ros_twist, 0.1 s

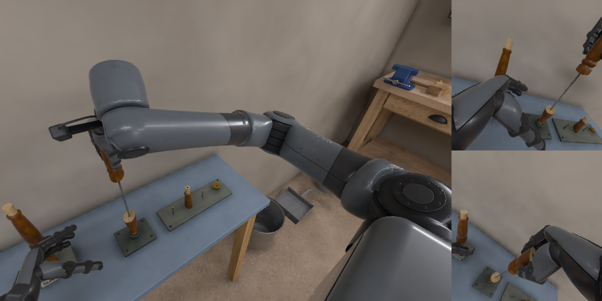R 583 26 328, 0 0 -100, 100 -5 0, 22, tips 16 25 124, 25 64 126, 6 63 124, -14 43 56. L 533 150 161, 11 -86 -51, -99 -13 0, 96, tips 17 13 122, 29 -106 123, 6 -107 125, -18 -107 121. Base. Camera 156 132 676, 51 -59 -63, -70 -71 9

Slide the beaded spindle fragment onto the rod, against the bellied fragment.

right_twist: {linear: {x: 0.000, y: 0.000, z: 0.000}, angular: {x: 0.00, y: 0.00, z: 0.00}}
right_gripper: {position: 0.007}
right_thumb: {thumb_x: 0.000, thumb_y: 0.000, thumb_z: 0.000}
right_index: {index_x: 0.000, index_y: 0.000, index_z: 0.000}
right_middle: {middle_x: 0.000, middle_y: 0.000, middle_z: 0.000}
right_ring: {ring_x: 0.000, ring_y: 0.000, ring_z: 0.000}
left_twist: {linear: {x: 0.000, y: 0.000, z: 0.000}, angular: {x: 0.00, y: 0.00, z: 0.00}}
left_gripper: {position: 0.096}
left_thumb: {thumb_x: 0.000, thumb_y: 0.000, thumb_z: 0.000}
left_index: {index_x: 0.000, index_y: 0.000, index_z: 0.000}
left_middle: {middle_x: 0.000, middle_y: 0.000, middle_z: 0.000}
left_ring: {ring_x: 0.000, ring_y: 0.000, ring_z: 0.000}
cmd_vel: {linear: {x: 0.000, y: 0.000}, angular: {z: 0.00}}
